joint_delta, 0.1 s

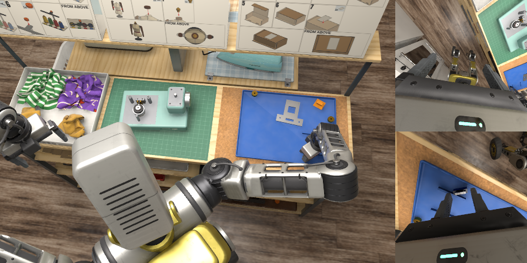R joints 60 142 -111 106 -72 46 -43, -19 -591 43, 1 0 -100, 9 100 0, 44. L joints 126 29 -83 86 -57 114 -114, 386 118 422, 0 0 -100, 0 -100 0, 110. Torso joints 445. Base. Camera -152 -64 1236, 36 -20 -91, -60 -80 -7

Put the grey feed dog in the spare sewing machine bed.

R492488494496504491512500 L500500500500500500500500 B500500500
